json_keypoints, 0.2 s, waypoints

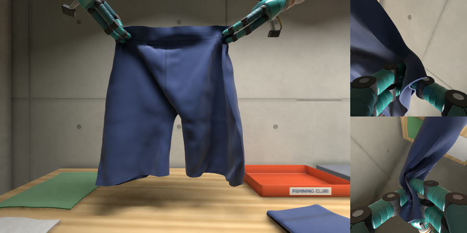R 599 -162 561, 27 84 -47, -86 0 -50, 0, tips 0 -7 145, 12 8 148, -12 5 147. L 599 156 561, 70 -50 -50, 63 12 77, 0, tips 0 7 146, 12 -3 147, -12 -5 147. Base. Head 0 0. Camera 198 0 314, 100 0 0, 0 -100 0
{"right": {"points": [565.6, -262.4, 617.1, 607.2, -161.8, 565.6, 589.9, -161.8, 555.5], "thumb": [0.0, -7.0, 145.5], "index": [11.5, 8.5, 148.0], "middle": [-11.5, 5.0, 147.3]}, "left": {"points": [514.8, 216.4, 620.5, 605.7, 157.1, 568.4, 593.1, 154.7, 553.0], "thumb": [0.0, 6.8, 146.0], "index": [11.5, -3.5, 147.5], "middle": [-11.5, -5.0, 146.7]}, "base": [0.0, 0.0, 0.000], "head": [0.000, 0.001]}

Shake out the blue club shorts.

{"right": {"points": [565.3, -263.8, 639.1, 607.2, -163.3, 587.6, 590.0, -163.3, 577.5], "thumb": [0.0, 23.8, 124.4], "index": [11.5, -18.3, 133.1], "middle": [-11.5, -21.5, 131.7]}, "left": {"points": [514.7, 217.3, 643.0, 605.7, 158.1, 590.9, 593.1, 155.6, 575.5], "thumb": [0.0, -25.1, 124.2], "index": [11.5, 23.0, 131.2], "middle": [-11.5, 19.6, 131.9]}, "base": [-0.1, 0.1, 0.000], "head": [0.000, 0.004]}
